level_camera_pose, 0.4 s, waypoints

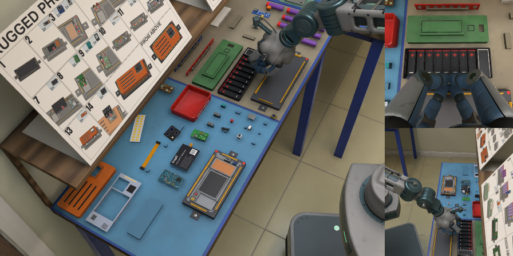R 127 994 947, -43 86 26, 89 36 29, 2, tips 0 -10 158, 11 0 158, 0 12 159, -12 0 159. Base. Camera 1061, -6 81 58, 100 8 0
R532748487457586526589536529002t500500500i500500500m500500500r500500500 B500500500

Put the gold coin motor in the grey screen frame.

R514748450457587526589535529000t500507496i490500495m500488494r512500494
